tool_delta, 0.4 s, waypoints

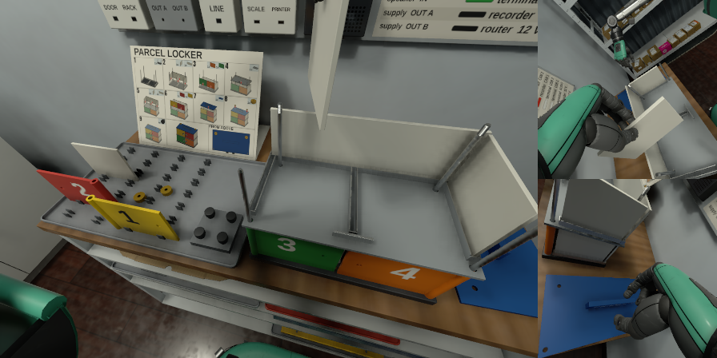R 488 278 184, 0 100 0, -70 0 71, 16, tips 15 25 125, 15 69 125, 6 43 74, -10 40 66, -21 39 59. L 59 34 281, 2 100 -1, -98 3 19, 1, tips 16 -37 124, 21 -54 126, 4 -52 125, -12 -50 122, -27 -49 109. Base. Head 15 40. Camera 479, -3 74 67, 100 4 0

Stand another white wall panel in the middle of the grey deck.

R500500500500499499499t500500500i500500500m500500500r500500500l500500499 L517423504501501526499t499486495i499509497m500503499r500501499l499499500 B500500500
